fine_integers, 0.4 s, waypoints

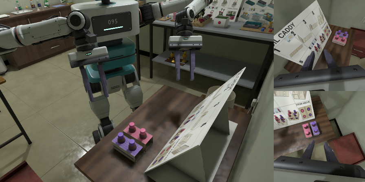R 496 -190 200, 38 0 -93, 0 -100 0, 42. L 544 154 203, 58 -33 -74, -50 -87 0, 42. Camera 1035 -267 582, -75 32 -58, 42 91 -5
49631,-18970,20028,30798,20,6035,4239,54396,15413,20319,26781,-7128,10269,4248

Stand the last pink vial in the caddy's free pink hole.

done
